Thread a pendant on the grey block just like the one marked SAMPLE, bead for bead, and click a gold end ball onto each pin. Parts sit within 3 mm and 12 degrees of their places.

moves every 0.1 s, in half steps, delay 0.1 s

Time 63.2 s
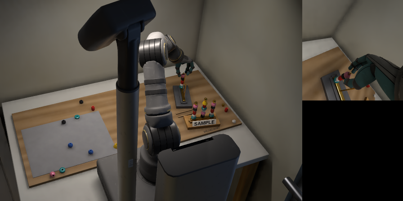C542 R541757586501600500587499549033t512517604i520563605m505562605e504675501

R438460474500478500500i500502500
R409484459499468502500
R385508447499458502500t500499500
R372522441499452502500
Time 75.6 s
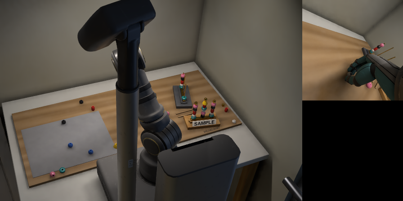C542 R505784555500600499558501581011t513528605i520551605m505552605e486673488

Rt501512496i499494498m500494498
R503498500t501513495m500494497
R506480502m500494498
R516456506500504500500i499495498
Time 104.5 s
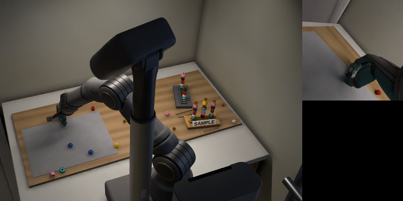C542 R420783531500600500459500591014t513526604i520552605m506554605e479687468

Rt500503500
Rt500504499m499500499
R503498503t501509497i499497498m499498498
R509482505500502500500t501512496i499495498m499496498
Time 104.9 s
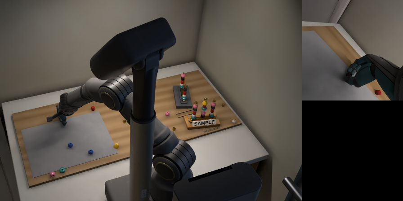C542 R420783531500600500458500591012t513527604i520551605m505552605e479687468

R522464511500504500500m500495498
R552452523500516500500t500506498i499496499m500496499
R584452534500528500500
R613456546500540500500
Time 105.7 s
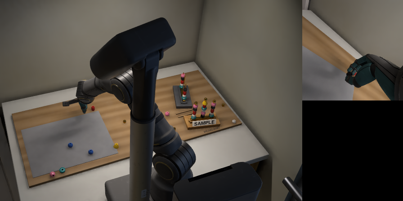C542 R446771541500600500488500599010t513528604i520550605m505552605e489677465

R647464556500550500500t500510497
R646464553498550499500
R648464551498550499500m500494498
R648464551498550499500
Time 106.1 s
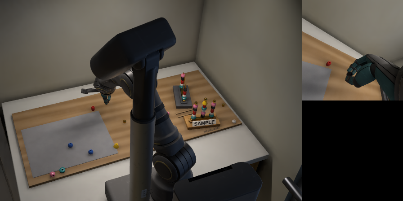C542 R468766549500600500514500599010t512528604i520550605m505552605e496673466

R645462552500550500500
R645462554500550500500t501511497
R644462556500550500500
R645462557500550500500
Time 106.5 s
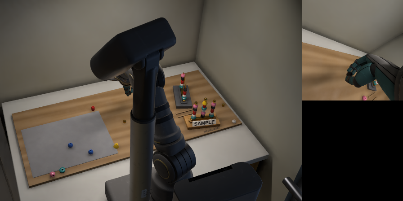C542 R490760557499600500540501592010t512528604i520550605m505552605e501672468

R646462560500550500500
R648462560500550500500e532512540
R648460560500552500500e534518544
R650462558500550500500
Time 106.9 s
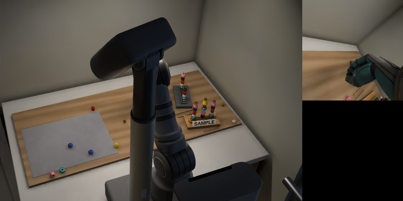C542 R512754565499600500563501578010t512528604i520550605m505552605e506673473

R647462556500550500500
R642464552501548498500
R633468550500546497500
R607476541501538498500
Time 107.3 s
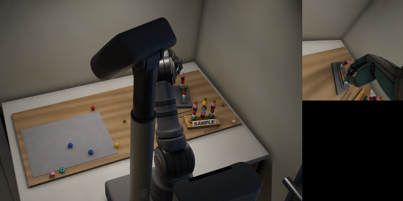C542 R534749574499600500581501559010t512528604i520550605m505552605e511678481

R578488529500526500500
R544494516500514500500
R522498508
hold
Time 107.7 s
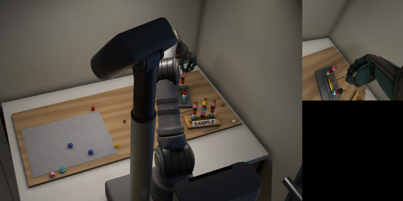C542 R544747577499600500587501550010t512528604i520550605m505552605e514682486

hold
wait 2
R494500500501500498500
R489500501
R487500500500500497500
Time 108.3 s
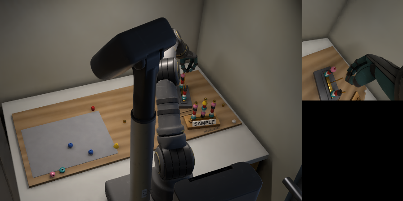C542 R544747577499600500587501549010t512528604i520550605m505552605e513682486

hold
hold
R500498500
hold
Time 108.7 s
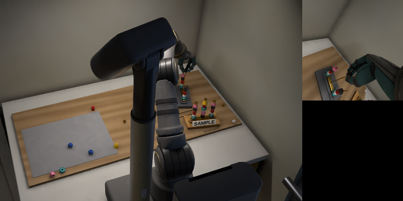C542 R542747577501600500587500549010t512528604i520550605m505552605e513682486

hold
R496506502
R492514501
R494520500
R501518498t502511496i499496499m500493497
R507516498
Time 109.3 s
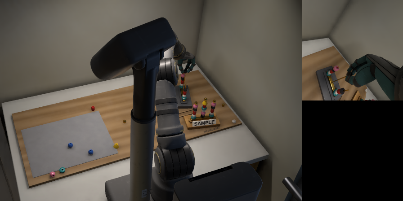C542 R541749577501600500587500549010t512528604i520550605m505552605e512683487

R510514498
R507512498
R504514501
R502522501
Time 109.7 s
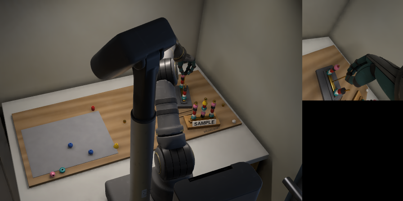C542 R542751577501600500587500549010t513528604i520550605m506552605e512683487

R500532500
R500544500
R498554499
R498560499
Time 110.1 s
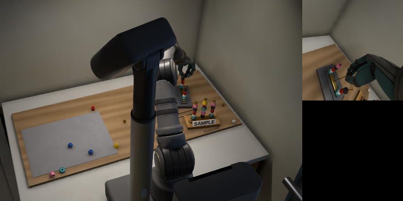C542 R543756577501600500587500549010t513528604i520550605m506552605e512685488

R497562500
R497556500
R498548499
R500532500
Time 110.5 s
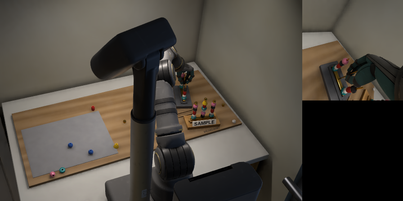C542 R542766577501600499587500549010t514528604i520550605m506552605e510688491

hold
hold
hold
hold
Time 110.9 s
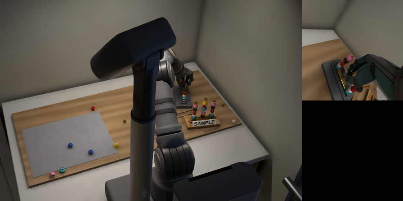C542 R542769577501600500587500549010t514528604i520550605m506552605e510689491

hold
Rt500510497
hold
R498500499
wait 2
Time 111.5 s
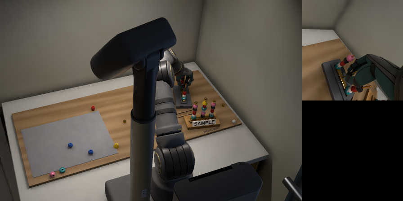C542 R542769577501600500587500549010t513528604i520550605m506552605e510689491

hold
hold
R500496500t500505498i500498499m500497498
R500492500t500499500i500499500m500499500
R502474501i500501500m500501500
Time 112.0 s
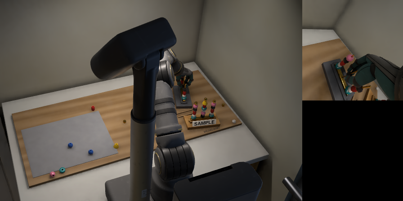C542 R542769577501600500587500549011t513528604i520550605m506552605e510689491

R502454501t500499500i500502500m500502500
R503426500t500499500i500503500m500503500
R502404501t500498500i500503500m500503500
R500390500t500491500i500509500m500508500
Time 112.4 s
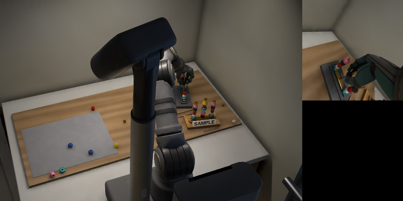C542 R542762577501600500587500549015t513526604i520553605m506554605e511686489

R497388495t500489500i500512500m500510500
R488408480500496500500t500490500
R477432459500488500500
R462474434499476502500
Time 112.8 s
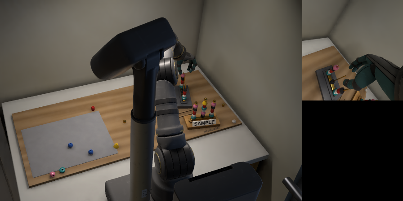C542 R541746576501600500587500550036t513515604i520564605m506564605e512679483

R452510415499466502500
R447548405499458502500
R447576405499456502500
R452598417499454502500
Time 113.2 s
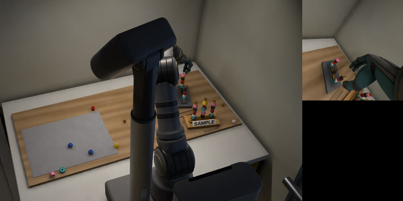C542 R534747564500600500577500564038t513514604i520565605m506565605e511670471

R458614428499454502500
R465620439499456502500
R473620446499460502500
R480604459499472502500
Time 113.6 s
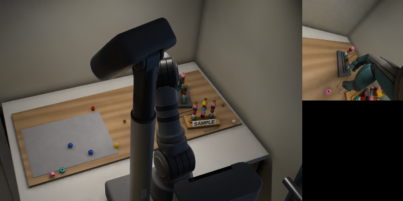C542 R528764553500600500559500581039t513514604i520565605m506565605e509670468

R488582474
R493552486
hold
hold
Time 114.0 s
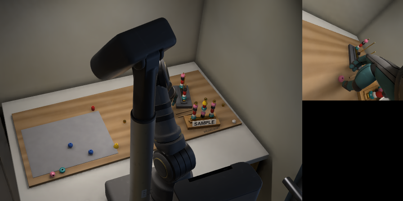C542 R526776549500600500551500586039t513514604i520565605m506565605e502673471

hold
hold
hold
R497524500t500506500i500495500m500495500
R496544499t500511500i500489500m500489500
